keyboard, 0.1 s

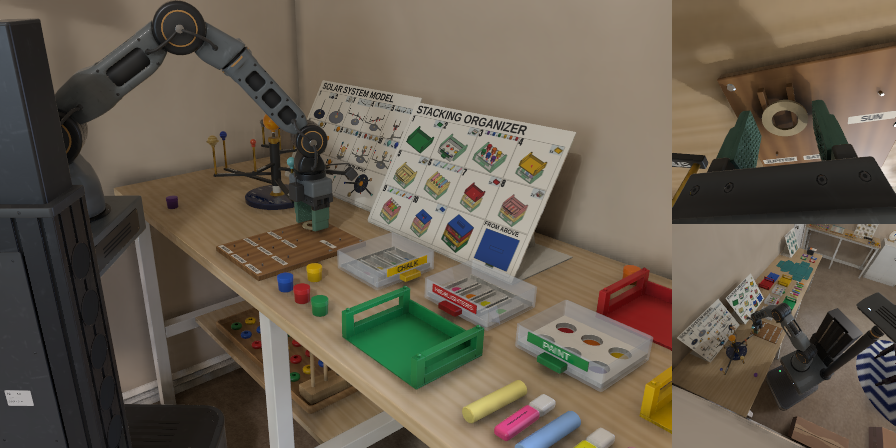R -66 491 1269, 0 100 0, 59 0 -81, 56. Base. Camera 1285, -1 37 93, 100 2 0

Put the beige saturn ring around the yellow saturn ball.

> f2
